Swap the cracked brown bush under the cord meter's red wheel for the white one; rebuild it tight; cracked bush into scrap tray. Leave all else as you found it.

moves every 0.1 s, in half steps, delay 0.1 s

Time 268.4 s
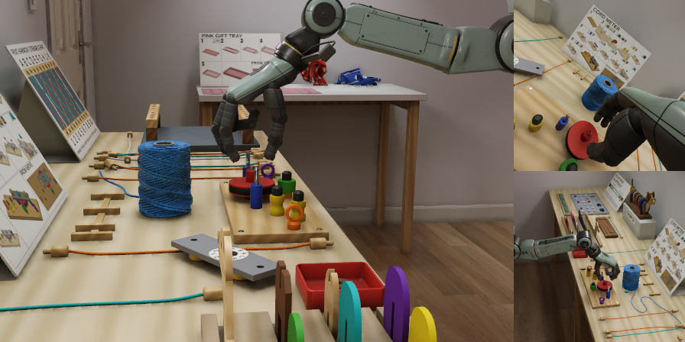C512 R495556541499600500401500489043t519525649i531587650m508587650r487548580e610509545

hold
hold
hold
R501490496t500497500i500502500m500502500
R499482490500498500500t500494500i500506500m500506500
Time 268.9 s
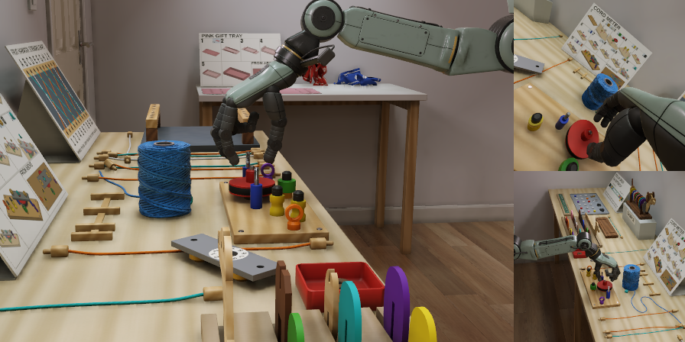C512 R495557541499600500401499489043t519525649i531587650m508587650r487548580e610509545

R497480482500496500500t501491500i500509500m500509500
R497482474500494500500t501492500
R496490462500492500500
R493498452500490500500t500498500
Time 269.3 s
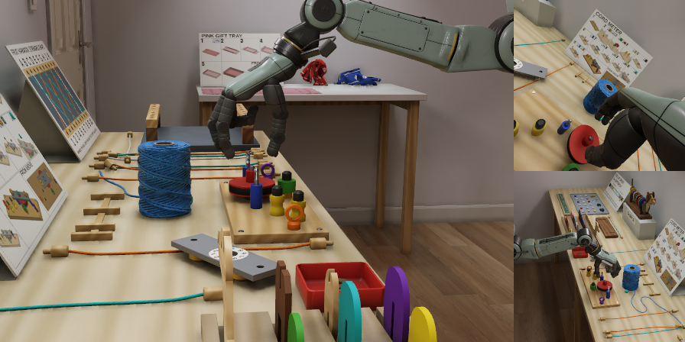C512 R495553538499600500401499486059t520517649i531595650m508596650r487548580e609509545

R493500444500488500500
R494500435500486500500
R494502433499484498500
R492502434498484499500
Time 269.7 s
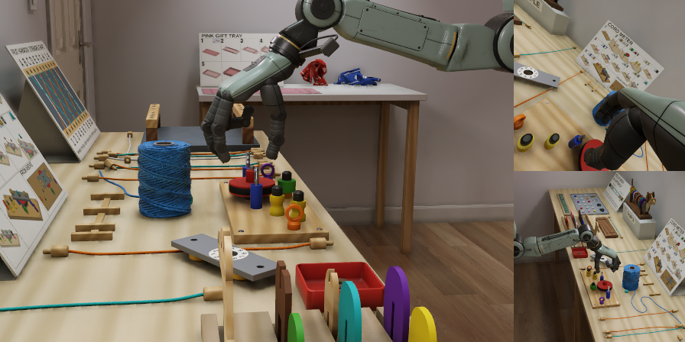C512 R493553525499600501403500477062t520515649i531597650m508597650r487548580e606508543

R492498434498486501500
R494498433500486500500
R494500433500486500500
R492502434498486501500
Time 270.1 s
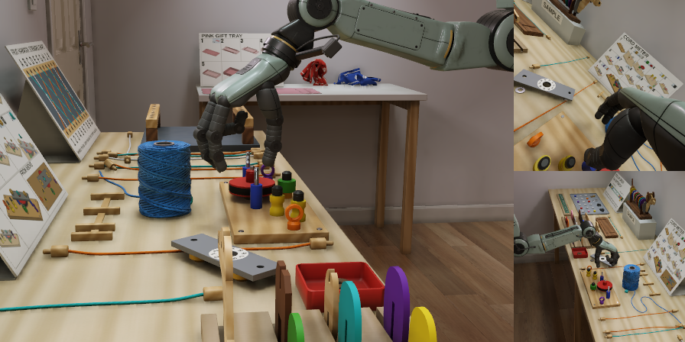C512 R492553510500600501406500466062t520515649i531597650m508597650r487548580e602507539

R492502434498486501500
R492500434498486501500
R494504433498486501500
R494510433498484501500
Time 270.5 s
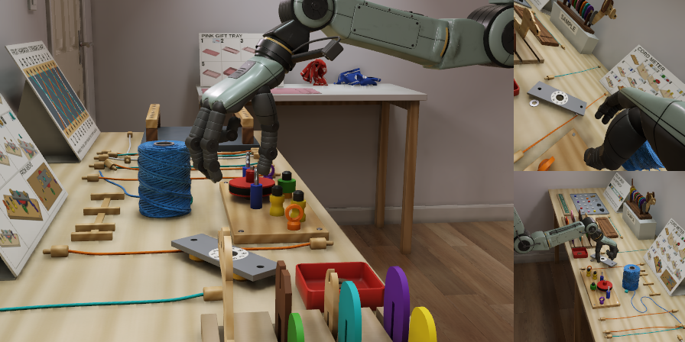C512 R490553495500600501410500456062t520515649i531597650m508597650r487548580e597505535

R494518435498484501500
R493522438500486500500
R494524440500486500500
R494524440499484502500
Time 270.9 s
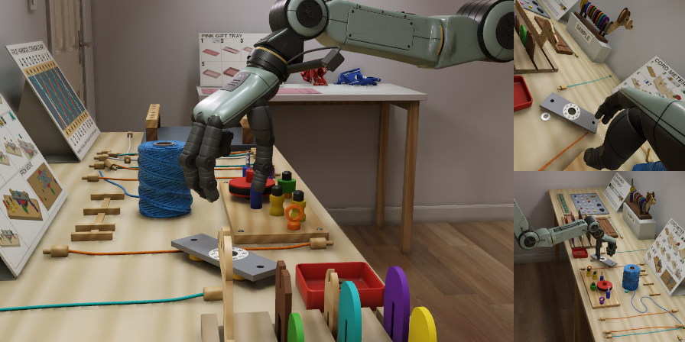C512 R488557480500600501416501446062t520515649i531597650m508597650r487548580e591502530

R494526440498484501500
R492528442498486501500
R492532457499492502500
R496536470498496501500
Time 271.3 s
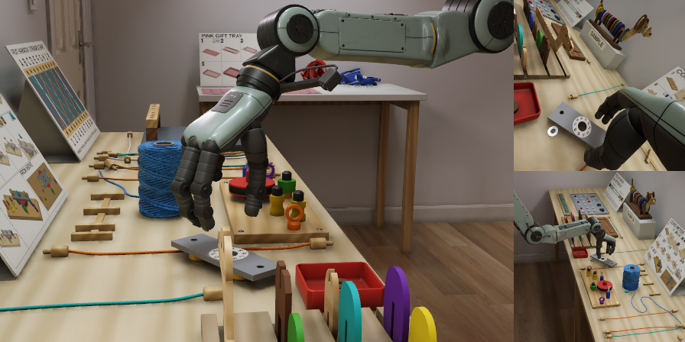C512 R487563467500600501423500436062t520515649i531597650m508597650r487548580e585498525

R498538484
R498536494
R500530500
R501522502
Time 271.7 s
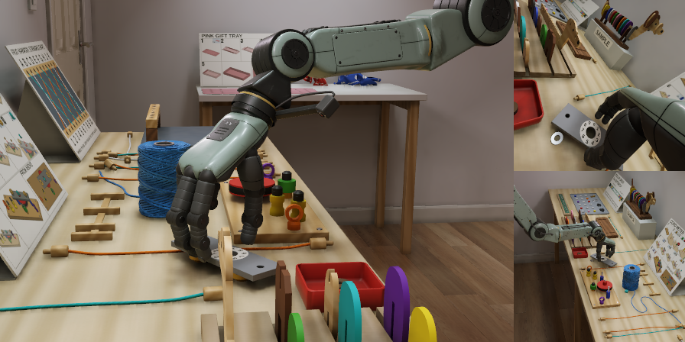C512 R486571462500600500424500435062t520515649i531597650m508597650r487548580e581496522

R501512502
hold
hold
R500498500t500502500i500498500m500498500
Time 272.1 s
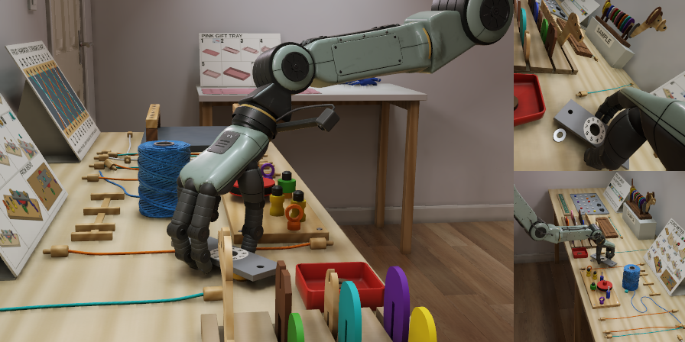C512 R486575462500600500424500435062t520515649i531597650m508597650r487548580e581496522

R500498500t500506500i500495500m500495500
Rm500495500
Ri500495500m500494500
Rt500504500i500496500
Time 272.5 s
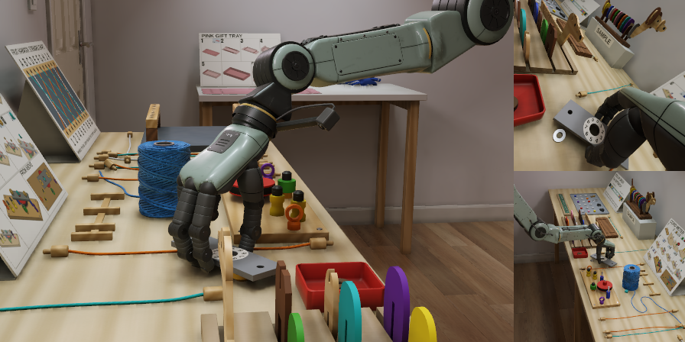C512 R486574462500600500424500435054t520520649i531593650m508593650r487548580e581496522

Rt500503500i500498500m500498500r500500499
Rt500506499i499498499m500498499r500500496
hold
Rt500507499i500496499m500496499r500500496
Ri500496500r500500497
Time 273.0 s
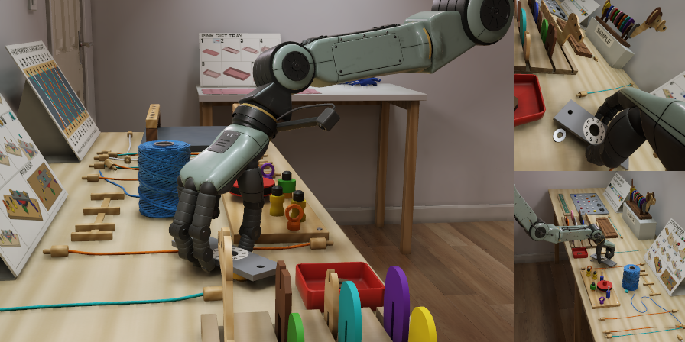C512 R486574462500600500424500435051t520521648i530591650m508591650r487549576e581496522

R500498500t500508499i500495500m500495499r500500497
Rt501513498i499493499m499493498r500501497
Rt501516498i499492499m499492498r500501497
Rr500501497
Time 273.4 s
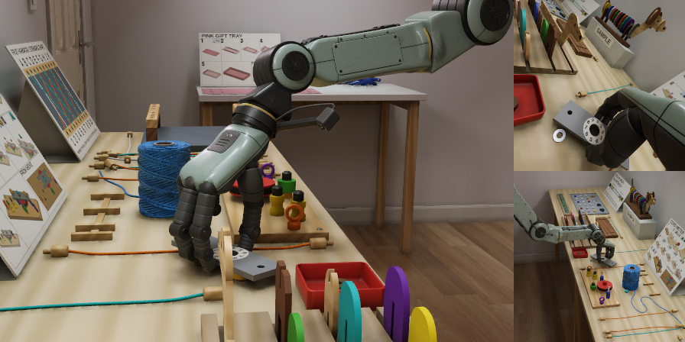C512 R486574462500600500424500435050t519521648i531590650m508590650r487549572e581496522

R501498502r500501497
R501494502
R500492500
R499490498r500501498
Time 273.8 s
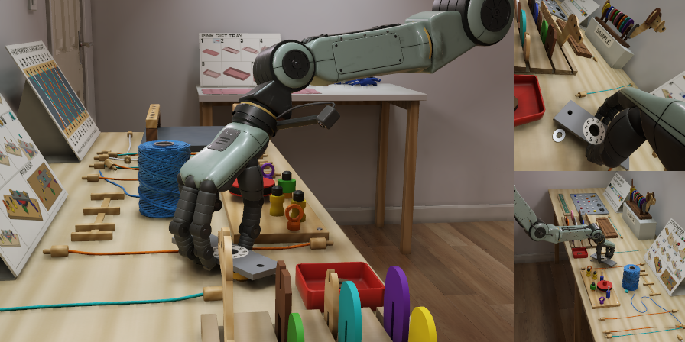C512 R486573463500600500424500435049t520522649i530590650m508590650r487550569e581496522

R499488498
R500486500
R501488502
R501492502
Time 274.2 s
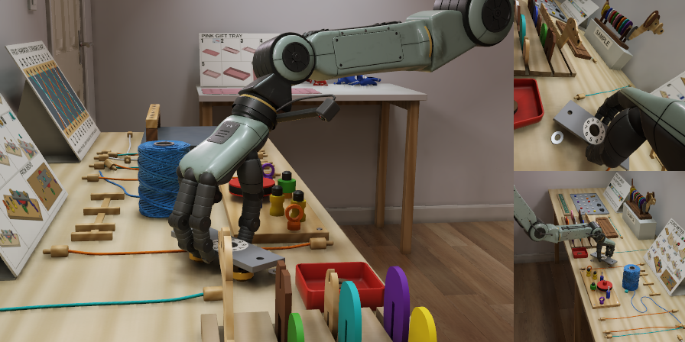C512 R486571462500600500424500435049t520522649i530590650m508590650r487551567e582496522

hold
hold
R500492500
R501482502500502500500
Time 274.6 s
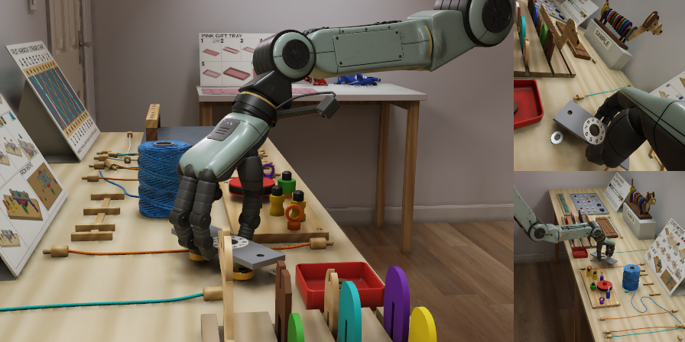C512 R486570462500600500424500435049t520522649i530590650m508590650r487551567e582496522

R501474504
R502470508500504500500
R502468514500506500500
R502470522500506500500
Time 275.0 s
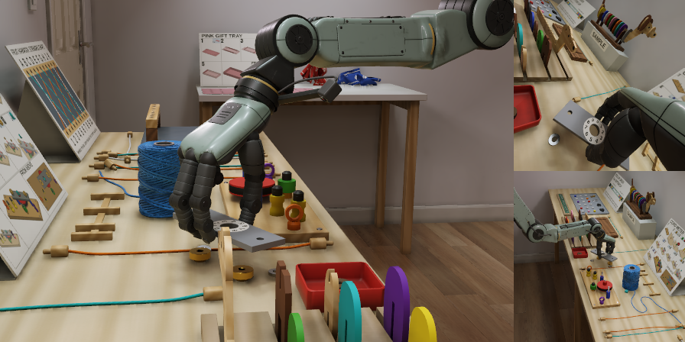C512 R486564464500600500423499437049t520522649i530590650m508590650r487551567e584498523

R506474536502510499500
R508478550502514499500
R507480554500514500500
R504480553500514500500
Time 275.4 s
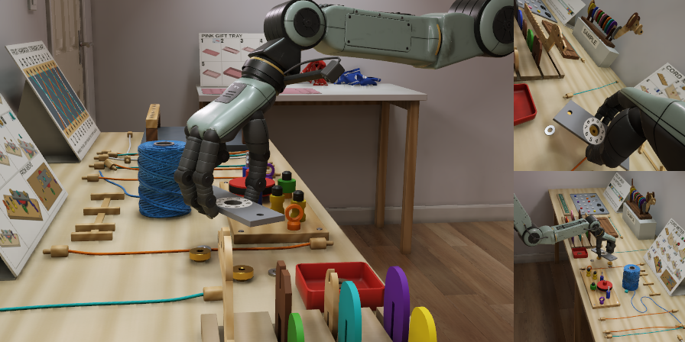C512 R487559471499600500418500442049t520522649i530590650m508590650r487551567e588501527

R506480552500514500500
R506482550500514500500
R506486552501514498500
R507490554501512498500
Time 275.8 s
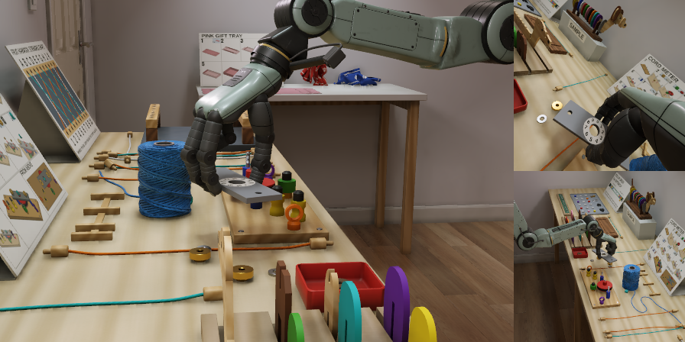C512 R489555484499600500412499453049t520522649i530590650m508590650r487551567e594504532

R505496557502512499500
R505498555502510499500
R507500556500510500500
R507500556500512500500
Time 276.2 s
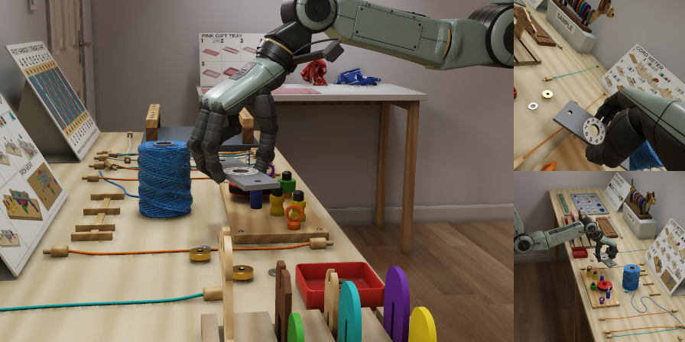C512 R490554495500600500408500460049t520522649i530590650m508590650r487551567e598505535

R505500557502512499500
R503498557502510499500t500516498
R507498554500510500500
R509496554500512500500
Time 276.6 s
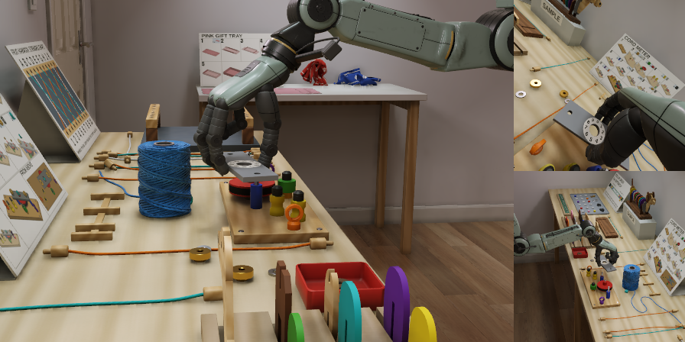C512 R491554510500600500405500469049t519522649i530590650m508590650r487551567e602507539

R509496556502512499500t500514497m500493499
R507498556502510499500t500513498i500493499m500494499
R507498556500510500500t500512498i500494499
R507498556500512500500t501511498
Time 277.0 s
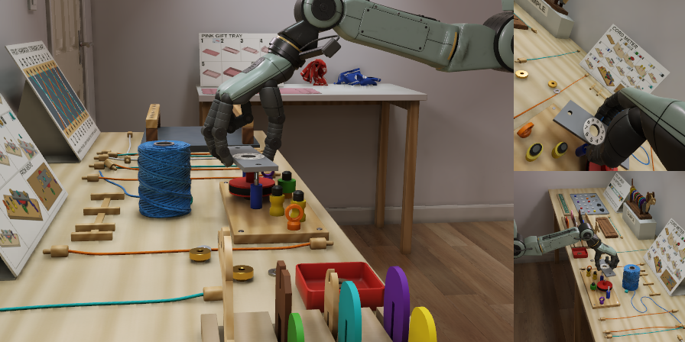C512 R493553522499600500403500477049t518522649i531590650m508590650r487551567e606508542

R507498556502512499500
R507498554502510499500t501512498
R503500549500508500500t501515498i499493499m500493498
R501504541500508500500t502516497
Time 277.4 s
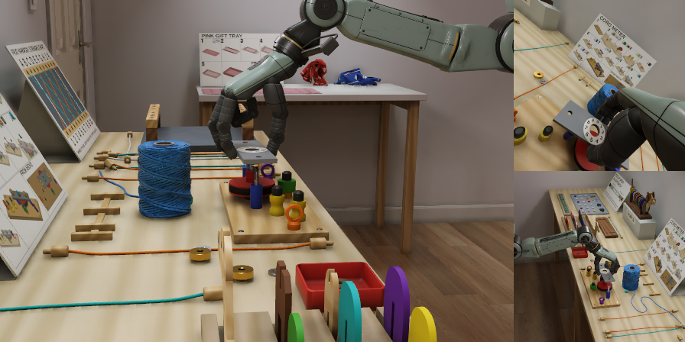C512 R495553535500600500401500485049t518522648i531590650m508590650r487551567e609509544

R500510531
R500514523502504499500
R499516513i499492499m500492498
R499516504
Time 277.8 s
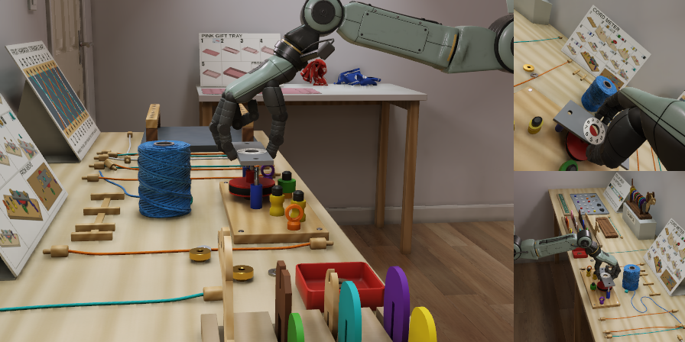C512 R495555541500600500401500489049t519522648i531590650m508590650r487551567e609509545

R501510502
hold
hold
hold
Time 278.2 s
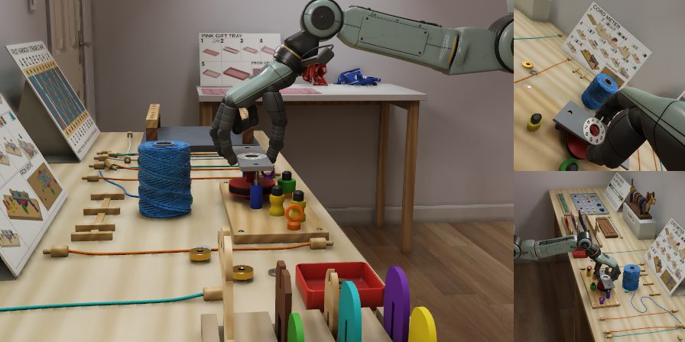C512 R495557541500600501401500489049t519522648i530590650m508590650r487551567e610509545

hold
R499500498
R501502498
R502504499
R500506500
R498506501
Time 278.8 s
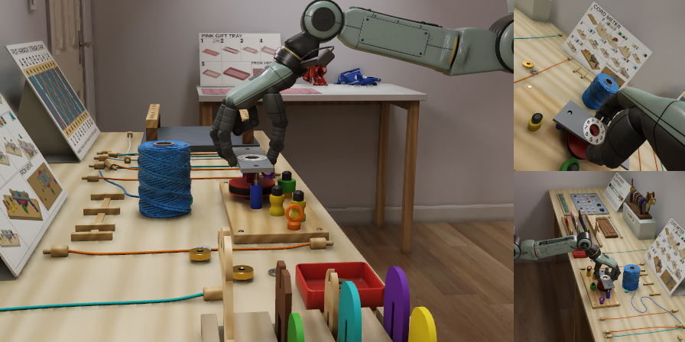C512 R495558541500600501401500489049t519522648i530590650m508590650r487551567e610509545

R500504500
R500504500
R500506500
R500506500
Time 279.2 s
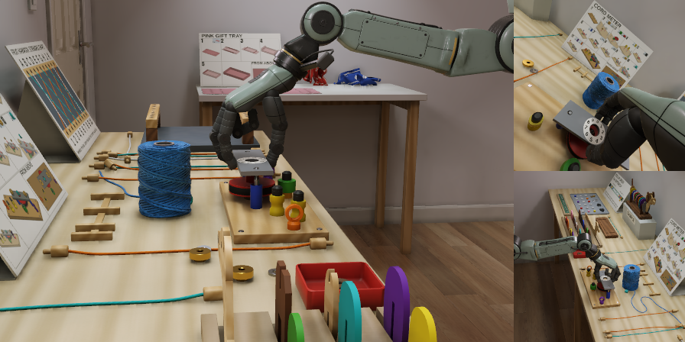C512 R495559541500600501401500489049t519522648i530590650m508590650r487551567e610509545

hold
hold
hold
R500502500
R501506502
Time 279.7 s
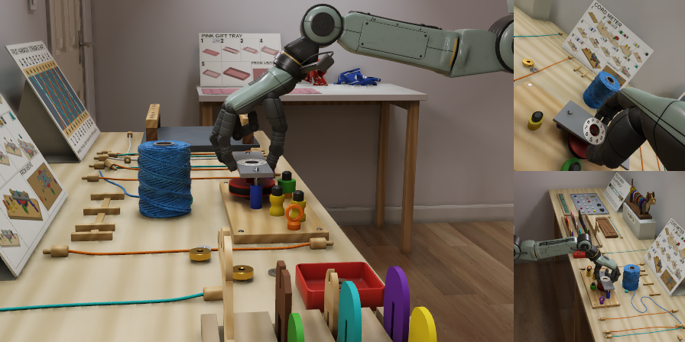C512 R495560541500600501401500489049t519522648i530590650m508590650r487551567e610509545

R501508502
R500508500
R499508498
R499508498
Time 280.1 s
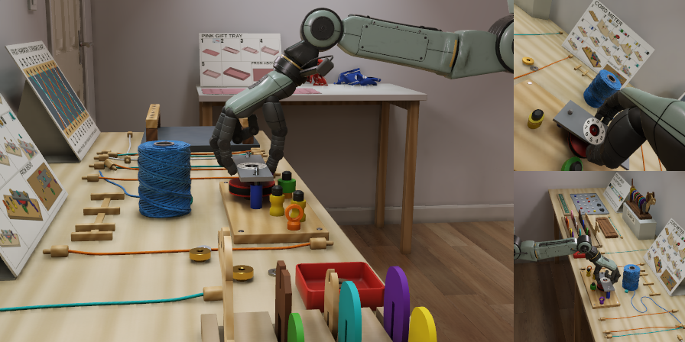C512 R495562541500600501401500489049t519522648i530590650m508590650r487551567e610509545

R500506500
R501506502
R501506502
R500506500
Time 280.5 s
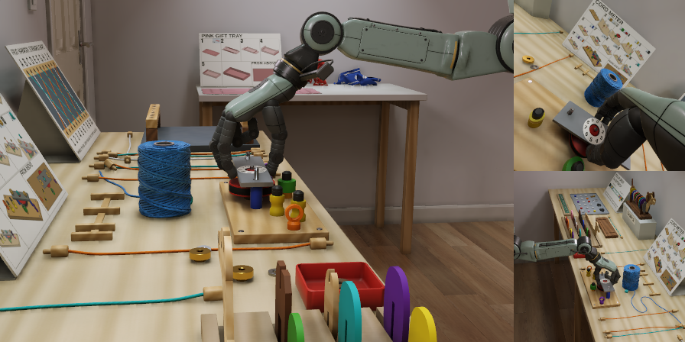C512 R495563541500600501401500489049t519522648i530590650m508590650r487551567e610509545

hold
hold
R502502499
hold
R504500501
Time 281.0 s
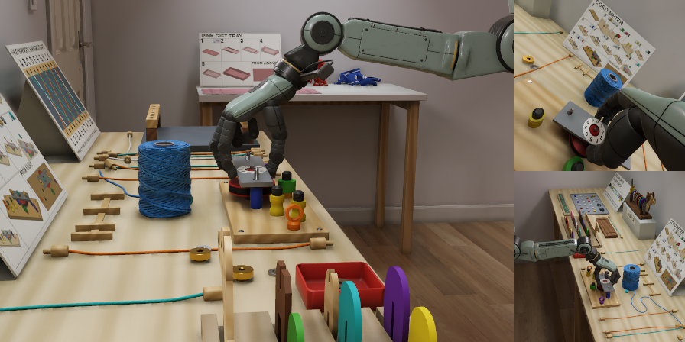C512 R495563541500600501401500489049t519522648i530590650m508590650r487551567e610509545

R504498501
R502500499
R502502499
hold
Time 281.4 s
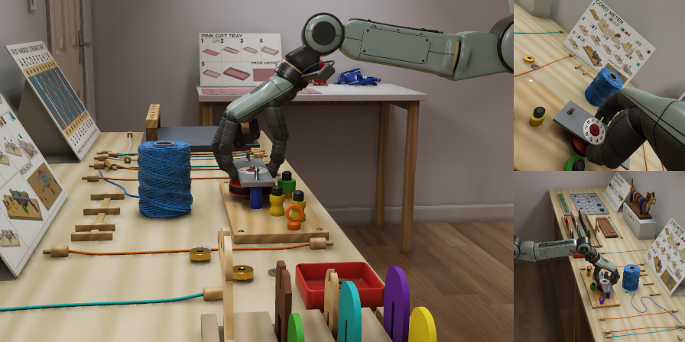C512 R495563541500600501401500489049t519522648i530590650m508590650r487551567e611509545

R502502499
hold
hold
hold
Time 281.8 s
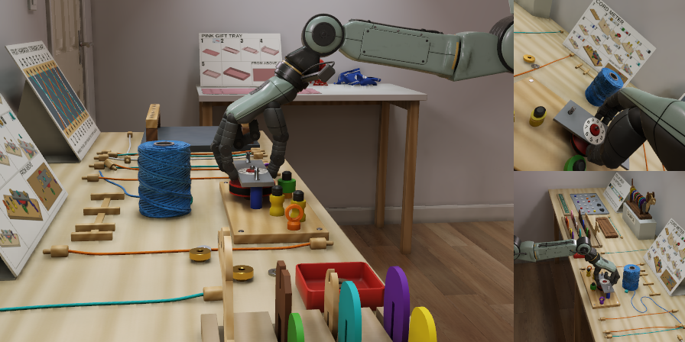C512 R495564541500600501401500489049t519522648i530590650m508590650r487551567e611509545

R498500501
R496500501
hold
R498500501
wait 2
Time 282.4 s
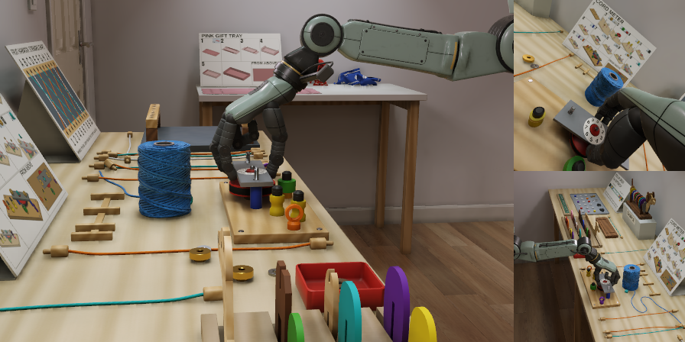C512 R495564541500600500401500489049t519522648i530590650m508590650r487551567e610509545

Rt501512499i500494499m499494499
Rt500504500i500498500m500498500
Rt500499500i500501500m500501500
hold
Ri500501500m500501500
Rt500499500i500501500m500501500
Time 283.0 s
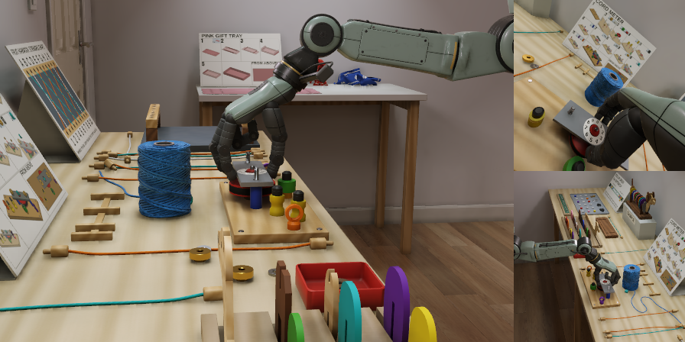C512 R495564541500600501401500489053t519520648i531591650m508591650r487551567e610509545

Rt500498500i500503500m500503500
Rt500495500i500505500m500505500r500499504
Rt500496500r500497507
Rt500498500r500498509
Rr500499507
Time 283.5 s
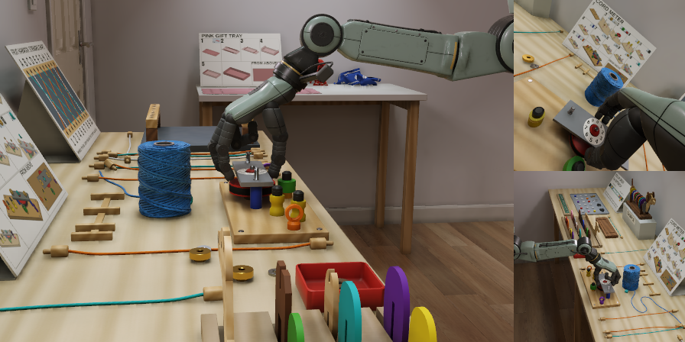C512 R495564541500600501401500489061t519516648i531595650m508596650r487550571e610509545

Rr500500505
Rr500500503
Rr500500502
hold
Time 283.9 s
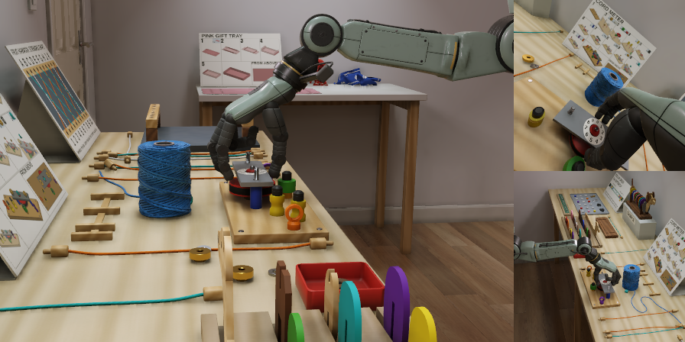C512 R495564541500600501401500489062t519516648i531596650m508596650r487549578e610509545

hold
R500494500
R500486500
R500478500
R500474500
